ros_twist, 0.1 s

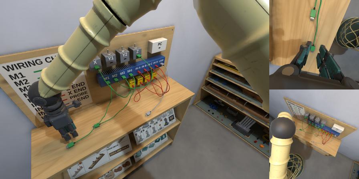R 674 173 898, 0 0 -100, -100 2 0, 28. Camera 278 96 1387, 64 -42 -64, -55 -84 1

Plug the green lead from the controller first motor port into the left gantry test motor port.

twist: {linear: {x: 0.001, y: 0.015, z: -0.121}, angular: {x: 0.00, y: -0.01, z: 0.22}}
gripper: {position: 0.028}
